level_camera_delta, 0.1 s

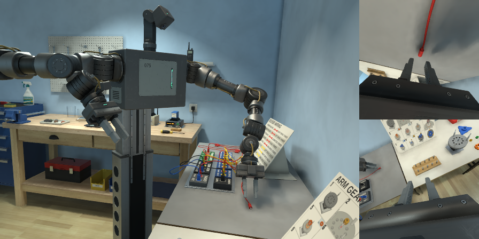R -172 182 740, 64 70 -32, -44 0 -90, 32. L 302 461 960, -5 85 -53, 100 1 -8, 29. Base. Camera 513, 1 16 99, 100 -3 0

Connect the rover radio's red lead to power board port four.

R500500500 L502527500500501500500 B500500500
